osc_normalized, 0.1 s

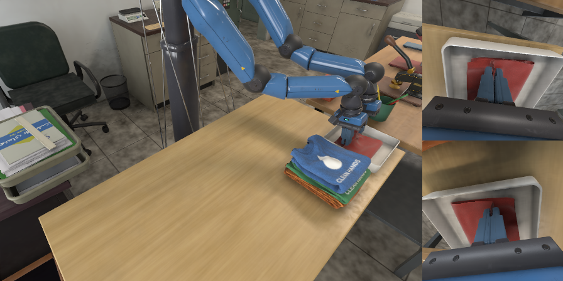R 643 -22 40, 24 0 -97, -91 34 -22, 3. L 678 78 42, 19 -13 -97, 92 -31 23, 6. Base. Camera 530 -877 650, -36 65 -66, 87 49 0

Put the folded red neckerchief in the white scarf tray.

[0.001, 0.000, -0.015, 0.002, 0.009, 0.000, 0.98, 0.004, -0.002, -0.015, 0.006, 0.004, 0.000, 0.86, 0.000, 0.000, 0.000]
